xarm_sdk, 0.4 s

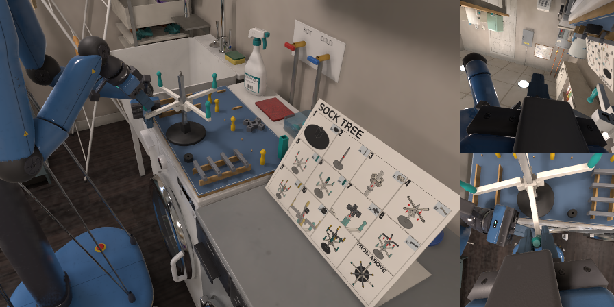R 357 -44 1041, 51 14 -85, 26 -97 0, 18. L 355 -42 968, -17 -98 0, 98 -17 0, 0. Base. Camera 174 -983 1570, 35 71 -62, 90 -44 0
right.set_servo_cartesian([356.7, -43.5, 1041.1, -179.8, -31.7, 14.8])
right.set_gripper_position(164)
left.set_servo_cartesian([355.2, -42.2, 968.3, 15.8, 89.9, -84.2])
left.set_gripper_position(0)
base.move(0.0, 0.0, 0.0)

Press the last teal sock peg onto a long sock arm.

right.set_servo_cartesian([356.8, -42.5, 1032.4, -180.6, -32.1, 15.2])
right.set_gripper_position(0)
left.set_servo_cartesian([353.4, -42.6, 971.1, 16.7, 89.9, -83.3])
base.move(0.0, 0.1, 0.0)
